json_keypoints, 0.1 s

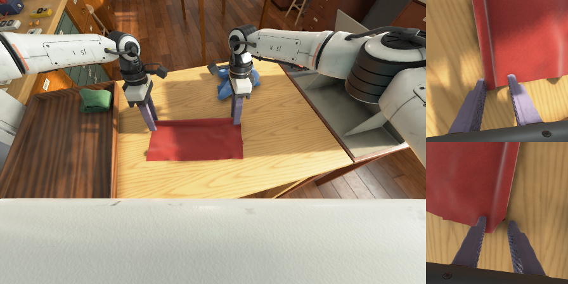R 527 -84 23, -21 -2 -98, 97 9 -21, 36. L 499 222 21, -21 -2 -98, -97 -8 21, 36. Base. Head 0 60. Camera 137 0 509, 50 0 -87, 0 -100 0
{"right": {"points": [552.0, -81.5, 139.9, 499.7, -86.6, 28.4, 554.0, -81.7, 16.7]}, "left": {"points": [524.2, 224.3, 137.8, 471.6, 219.8, 26.5, 526.2, 224.4, 14.6]}, "base": [0.0, 0.0, 0.000], "head": [0.001, 1.046]}

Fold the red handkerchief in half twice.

{"right": {"points": [548.5, -80.6, 147.5, 499.3, -87.5, 34.8, 553.7, -80.7, 24.5]}, "left": {"points": [521.9, 223.2, 144.5, 472.1, 220.9, 31.8, 527.1, 223.1, 21.4]}, "base": [0.0, -0.1, 0.000]}
